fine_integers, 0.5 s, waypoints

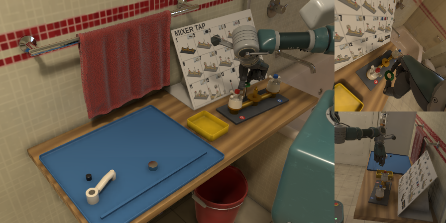R 386 -440 141, 0 0 -100, 0 -100 0, 16, tips 17 25 107, 17 68 108, 6 44 64, -10 42 57, -22 41 52. Base. Camera 49 486 698, 48 -67 -57, -81 -58 1
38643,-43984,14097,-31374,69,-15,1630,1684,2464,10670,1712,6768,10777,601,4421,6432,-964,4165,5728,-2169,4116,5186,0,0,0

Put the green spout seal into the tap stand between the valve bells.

38396,-53432,12685,-31382,-767,-26,135,1679,2633,10569,1829,6358,10636,603,4429,6434,-969,4176,5702,-2142,4120,5188,-5,0,-1
